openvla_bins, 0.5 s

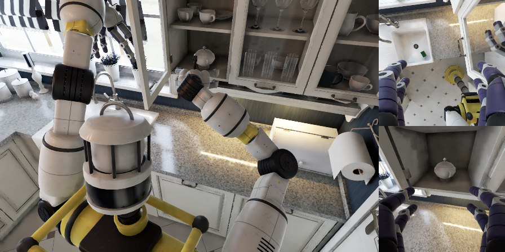R 42 -272 1209, 11 -35 93, 99 7 -9, 160, tips 30 -93 235, 29 93 234, -29 93 234, -29 -93 235. L -353 -356 1108, 12 69 71, 88 25 -40, 202, tips 29 117 235, 29 -117 234, -29 -117 234, -29 117 234. Camera 1206, -1 -77 -64

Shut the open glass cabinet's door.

189 182 77 89 130 138 202 128 128 128 128 128 128 128 128 128 128 128 128 123 94 88 162 190 147 255 128 128 128 128 128 128 128 128 128 128 128 128
